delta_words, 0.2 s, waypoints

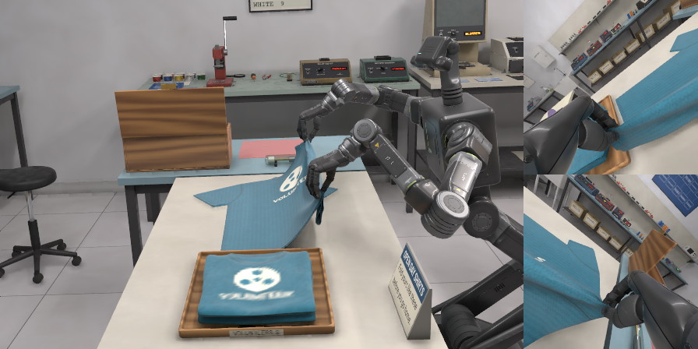R 141 614 2380, -19 98 0, -98 -19 1, 1, tips 16 36 125, 21 51 126, 5 52 126, -12 47 122, -27 49 109. L 133 615 1764, -19 98 0, 98 19 -1, 0, tips 15 -38 125, 22 -51 126, 5 -50 126, -13 -47 122, -28 -49 109. Base. Camera 783, -1 30 95, 100 4 0

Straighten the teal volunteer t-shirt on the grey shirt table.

R up 24 away 1 tipleft 2 close 1t504537481i497479490m500489494r500500500l500500500 L up 24 away 1 tipleft 2 open 1t505462480i496523489m500510494r500500500l500500500 B500500500
